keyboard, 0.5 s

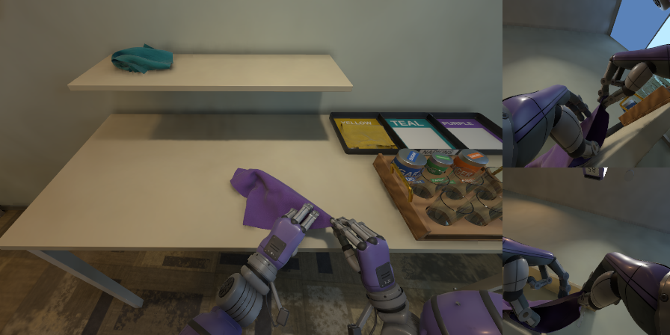R 189 419 233, -37 16 92, -6 -99 15, 0, tips 16 40 125, 19 51 126, 5 43 123, -10 43 56. L 133 451 255, 60 41 69, -27 91 -31, 46, tips 15 -16 124, 24 -77 126, 6 -77 125, -10 -40 66. Base. Head 0 46. Camera 1294, 0 72 70, 100 0 0

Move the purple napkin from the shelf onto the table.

L> a5 r1 w10 x1 thumb 0 -1 0 middle 0 1 0
